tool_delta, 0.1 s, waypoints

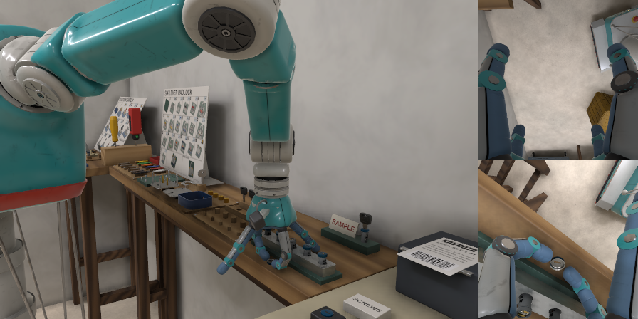R 54 300 645, 0 100 -1, -44 1 90, 21, tips 0 -17 111, 93 0 112, 0 17 111, -96 0 108. L -712 58 1272, 0 100 0, 96 0 -26, 126, tips 0 73 123, 73 0 123, 0 -73 123, -73 0 123. Base. Camera 294, 0 18 98, 100 0 0

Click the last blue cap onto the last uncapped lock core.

R500500500500500500493t500504500i503500497m500495500r500500501 L500500500500500501500t500500500i500500499 B500500500
